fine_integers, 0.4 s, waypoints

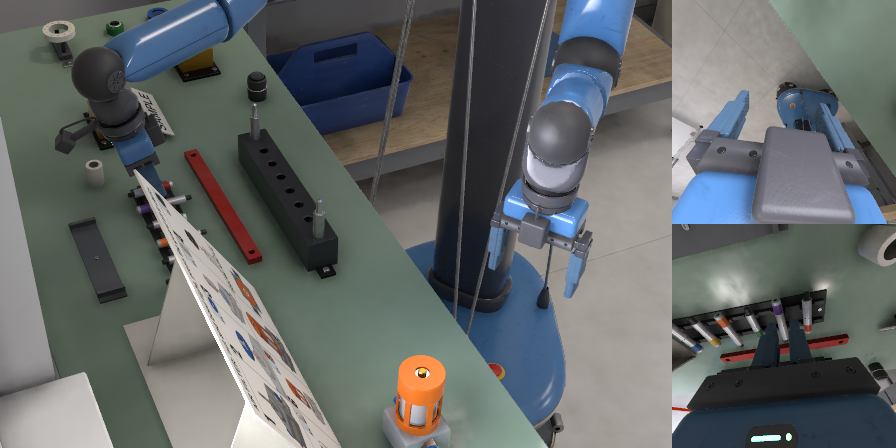R 557 -292 904, -20 15 -97, -60 -80 0, 18. L 519 299 981, 0 0 -100, 0 -100 0, 94. Base. Camera 1588 572 1980, -67 -35 -65, -49 87 2
55702,-29248,90406,-28792,9667,3740,1819,51943,29899,98139,31415,0,-4,9400,0,0,0

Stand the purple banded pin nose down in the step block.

56380,-29230,89750,-28791,9666,3745,1819,51966,29888,98129,31416,0,-3,9400,-5,13,6
